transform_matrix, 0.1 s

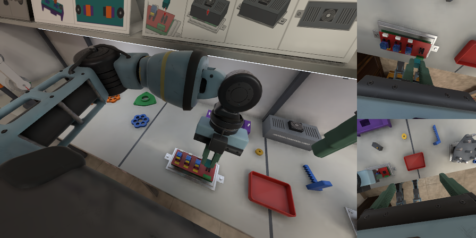R 383 -201 258, 0 0 -100, 0 -100 0, 110. L 373 3 93, -32 2 -95, -1 -100 -1, 14. Base. Head 23 49. Camera 217 30 425, 61 26 -75, 39 -92 0
right matrix: 1.000 -0.001 -0.001 0.383 -0.001 -1.000 0.000 -0.201 -0.001 0.000 -1.000 0.258; gripper: 0.110
left matrix: 0.946 -0.011 -0.323 0.373 -0.005 -1.000 0.017 0.003 -0.323 -0.014 -0.946 0.093; gripper: 0.014
base: 0.000 0.000 0.000
head: 0.398 0.848

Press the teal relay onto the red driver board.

right matrix: 1.000 -0.001 0.000 0.383 -0.001 -1.000 0.000 -0.200 0.000 0.000 -1.000 0.258
left matrix: 0.947 -0.012 -0.320 0.378 -0.008 -1.000 0.015 -0.006 -0.320 -0.011 -0.947 0.078; gripper: 0.007
